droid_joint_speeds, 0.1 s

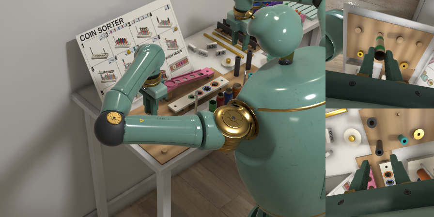R joints 122 48 -92 110 -116 117 113, 498 -214 140, 0 0 -100, -100 0 0, 40. L joints 126 64 -95 128 144 -116 13, 423 264 131, 0 0 -100, 100 1 0, 20. Torso joints 184. Base. Camera -605 1068 1241, 59 -49 -64, -64 -77 0

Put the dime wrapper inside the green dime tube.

[0.00, 0.00, 0.00, 0.00, 0.00, 0.00, 0.00, 0.64, 0.30, -0.25, 0.03, -0.12, 0.40, -0.15, 0.24, 0.82, 0.000, 0.000, 0.000, 0.00]
